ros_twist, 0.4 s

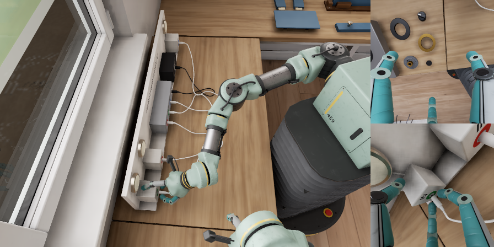R 734 -31 774, 65 -18 -74, -71 20 -67, 57, tips 0 -68 147, 18 11 147, -18 11 146. L 561 244 991, 0 0 -100, 0 -100 0, 142, tips 0 82 147, 71 -41 147, -71 -41 147. Base. Camera 684 254 1690, -11 -50 -86, -96 29 -4

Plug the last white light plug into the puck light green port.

right_twist: {linear: {x: -0.033, y: 0.016, z: -0.003}, angular: {x: -0.06, y: -0.18, z: -0.15}}
right_gripper: {position: 0.058}
right_thumb: {thumb_x: 0.000, thumb_y: 0.000, thumb_z: 0.000}
right_index: {index_x: 0.000, index_y: 0.000, index_z: 0.000}
right_middle: {middle_x: 0.000, middle_y: 0.000, middle_z: 0.000}
left_twist: {linear: {x: 0.000, y: 0.000, z: 0.000}, angular: {x: 0.00, y: 0.00, z: 0.00}}
left_gripper: {position: 0.142}
left_thumb: {thumb_x: 0.000, thumb_y: 0.000, thumb_z: 0.000}
left_index: {index_x: 0.000, index_y: 0.000, index_z: 0.000}
left_middle: {middle_x: 0.000, middle_y: 0.000, middle_z: 0.000}
cmd_vel: {linear: {x: 0.000, y: 0.000}, angular: {z: 0.000}}
